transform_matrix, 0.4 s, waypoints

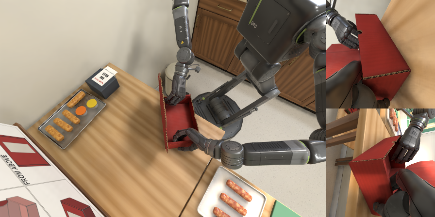R 521 83 895, 58 -2 -81, 6 100 2, 4, tips 15 36 124, 20 55 125, 4 54 124, -13 53 120, -28 53 109. L 562 298 892, 76 -11 -65, 12 99 -3, 17, tips 15 -26 124, 21 -58 125, 4 -59 125, -12 -60 121, -28 -56 109. Base. Camera 682 444 1539, -15 -45 -88, -94 34 -1
right matrix: -0.809 0.057 0.585 0.521 0.057 0.998 -0.018 0.083 -0.585 0.019 -0.811 0.895; gripper: 0.004; thumb: 0.015 0.036 0.124; index: 0.020 0.055 0.125; middle: 0.004 0.054 0.124; ring: -0.013 0.053 0.120; little: -0.028 0.053 0.109
left matrix: -0.643 0.118 0.756 0.562 0.054 0.993 -0.108 0.298 -0.764 -0.029 -0.645 0.892; gripper: 0.017; thumb: 0.015 -0.026 0.124; index: 0.021 -0.058 0.125; middle: 0.004 -0.059 0.125; ring: -0.012 -0.060 0.121; little: -0.028 -0.056 0.109
base: 0.000 0.000 0.000

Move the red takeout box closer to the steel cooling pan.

right matrix: -0.809 0.056 0.585 0.521 0.056 0.998 -0.017 0.084 -0.585 0.019 -0.811 0.895; gripper: 0.000; thumb: 0.017 0.063 0.112; index: 0.020 0.036 0.116; middle: 0.004 0.049 0.121; little: -0.027 0.054 0.109
left matrix: -0.645 0.115 0.755 0.562 0.054 0.993 -0.105 0.298 -0.762 -0.027 -0.647 0.892; gripper: 0.010; thumb: 0.015 -0.027 0.124; index: 0.021 -0.050 0.126; middle: 0.004 -0.050 0.126; ring: -0.012 -0.053 0.121; little: -0.028 -0.054 0.109
